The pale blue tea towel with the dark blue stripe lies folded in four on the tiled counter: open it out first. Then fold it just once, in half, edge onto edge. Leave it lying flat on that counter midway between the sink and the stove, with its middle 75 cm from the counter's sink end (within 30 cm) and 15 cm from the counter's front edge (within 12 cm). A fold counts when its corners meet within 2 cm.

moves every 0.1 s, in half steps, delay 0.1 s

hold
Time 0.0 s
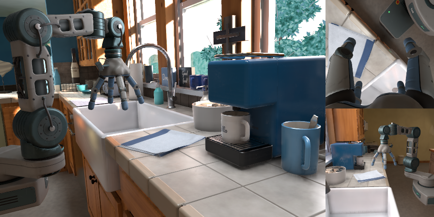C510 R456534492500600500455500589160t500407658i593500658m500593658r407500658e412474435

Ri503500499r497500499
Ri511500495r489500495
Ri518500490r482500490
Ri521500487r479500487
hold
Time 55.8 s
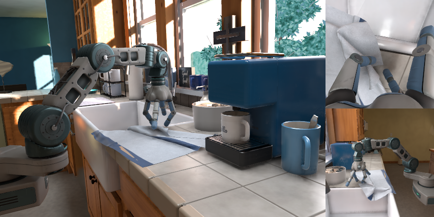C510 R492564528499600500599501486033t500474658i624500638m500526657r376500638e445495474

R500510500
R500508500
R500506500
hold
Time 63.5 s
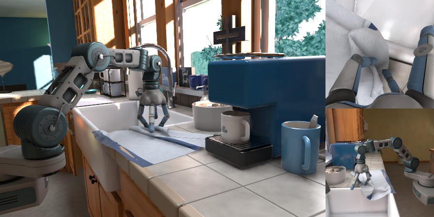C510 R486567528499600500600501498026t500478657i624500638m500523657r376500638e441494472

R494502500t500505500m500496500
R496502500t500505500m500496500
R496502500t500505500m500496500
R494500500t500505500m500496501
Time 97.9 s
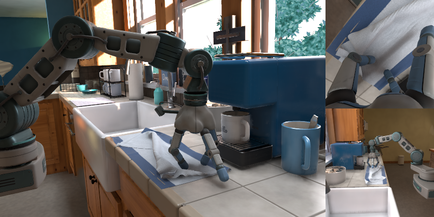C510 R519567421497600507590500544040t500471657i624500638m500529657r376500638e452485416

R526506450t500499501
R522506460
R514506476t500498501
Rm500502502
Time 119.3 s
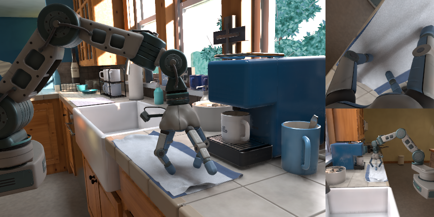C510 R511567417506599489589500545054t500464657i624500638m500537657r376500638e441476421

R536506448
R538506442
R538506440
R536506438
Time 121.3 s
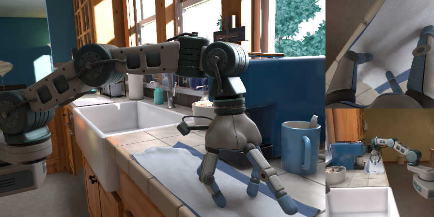C510 R535564376505599489589500545057t500462658i624500638m500538658r376500638e465499410

R468458546504512502500m500499500
R454470562506516502500e442452494
R446482576508520502500
R440486582510522502500
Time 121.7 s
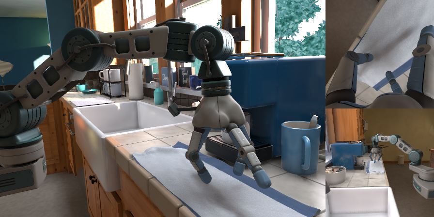C510 R528558387504600491593500537056t500463658i624500638m500538658r376500638e458491411

R442488584510522504500
R446490580510520504500
R452492570510518504500
R462492554508514502500
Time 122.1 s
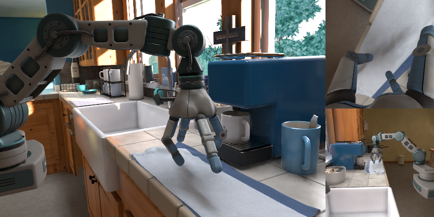C510 R516555404501600497598499521055t500463658i624500638m500537658r376500638e445483411

R474494538506510502500e478490500
R486498522e490500498
hold
R500500500
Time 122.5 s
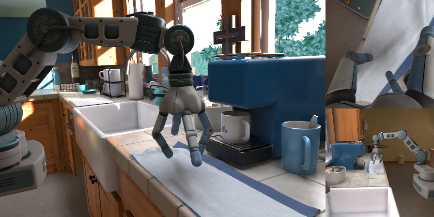C510 R511554411500600499599500515055t500463658i624500638m500537658r376500638e439480412

hold
R498500502t500507500m500493500
R490504518500508500500t500513500m500487500
R480508536500516500500t500513499m500487499
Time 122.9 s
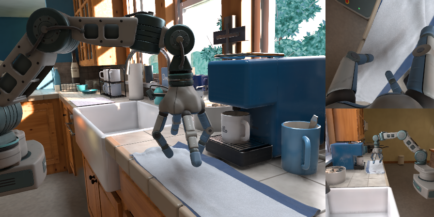C510 R511554411500600500599500515048t500467658i624500638m500534658r376500638e439480412

R472510554500522500500t500506499m500493499
R466512564500526500500t500505498i498500502m500493497r503500502
R462514568502528500500t500504500i499500500m500495500r499500500
R462514568502528500500
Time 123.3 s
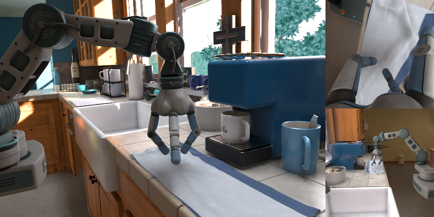C510 R504557423500600499600500497026t500478657i623500639m500523656r377500639e435477416

R462514566500528500500i501500499m500498501
R466516564500526502500t500502499i499500500m500497499r501500501e482498520
R474520558502518502500t500500501i501500499m500500501r501500500
R480522546502512500500t500500501m500500501
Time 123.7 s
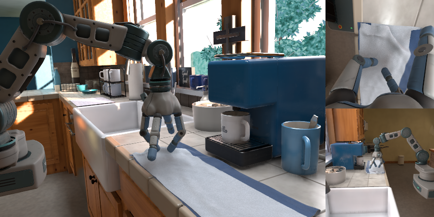C510 R497560437500600499597500478019t500481657i623500639m500519657r376500638e430474421

R490524536
R496522530500502500500
R504516526t500500499r501500501
R508510528r501500502
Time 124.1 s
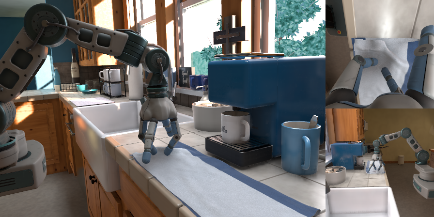C510 R495565445500600500596500474021t500480658i625500637m500520658r377500638e430475424

R512504528
R514500528m500500499r499500499
R514500526
R514500526
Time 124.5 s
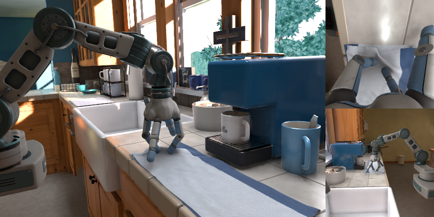C510 R498566451500600500597500474020t500480657i625500637m500520658r377500639e433476427

R514500528
R512500528
R512500528m500499500
R514500526t500503499i496500503m500495498r502500501
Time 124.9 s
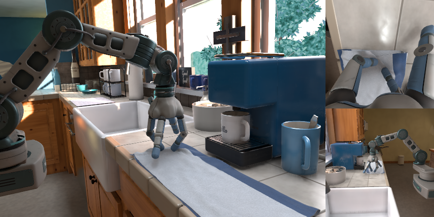C510 R501566457500600500597500474020t500480657i625500637m500520657r376500638e437478431

R514498528i493500506m500494498r505500504
R512492526t500503499r507500506
R508474518t500498501i503500498m500503502r498500498
R504458508
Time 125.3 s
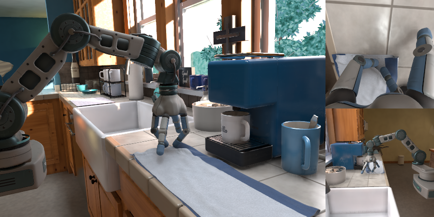C510 R503565462500600500597500474012t500483656i619500642m500515655r381500642e440479434

R494448490
R484448476
R482456470m500501500
R484468476
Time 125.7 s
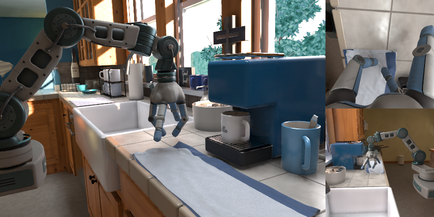C510 R501554460501600500597499474019t500481657i624500638m500519658r377500638e437476433

R490484486
hold
hold
hold
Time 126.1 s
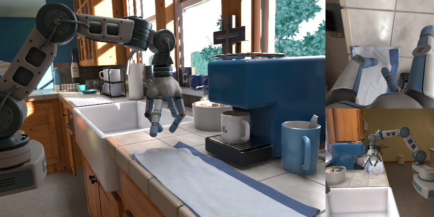C510 R500551457500600500597500474019t500481657i624500638m500519657r376500638e434473430

R488486502500498500500t500488500m500512500
R474472506500494500500t500481500m500524500
R458458510500492498500t500477500m500525500
R446452512500490498500t500483500
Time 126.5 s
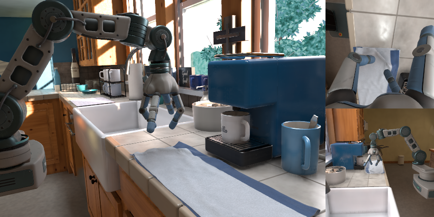C510 R496547458501600500597499477049t500466657i624500638m500534658r376500638e431472430

R436452516500488494500
R428456520502488490500
R424460520502488488500
R424464520502488488500m500501500
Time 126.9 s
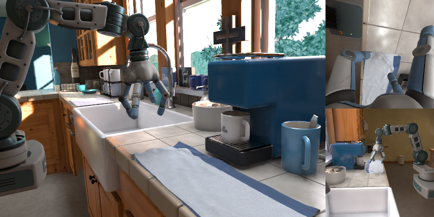C510 R482537462507600501599493485074t500453658i624500638m500546658r376500638e417466427

R428470520502490488500
R432472520502490488500
R446478516500492490500
R462484510500494494500
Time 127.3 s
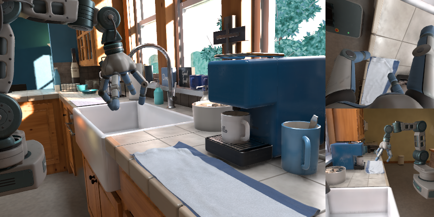C510 R467531466517599503598483492075t500453658i624500638m500547658r376500638e402461420

R482492506
hold
R500500500500500500500
hold
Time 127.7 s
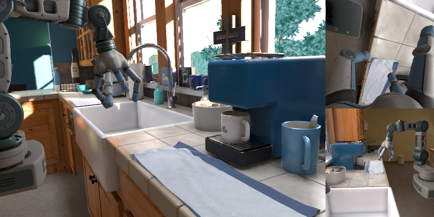C510 R464529467519598504598482494075t500453658i624500638m500547658r376500638e398461417

R500500500
hold
hold
hold
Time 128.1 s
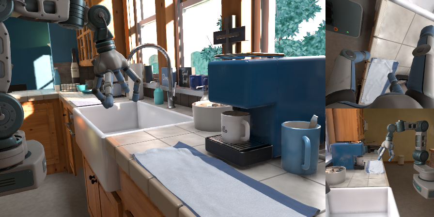C510 R464529467519598504598481494075t500453658i624500638m500547658r376500638e398461417

hold
hold
hold
hold
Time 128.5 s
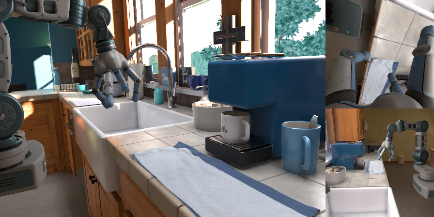C510 R464529467519598504598481494075t500453658i624500638m500547658r376500638e398461417

done
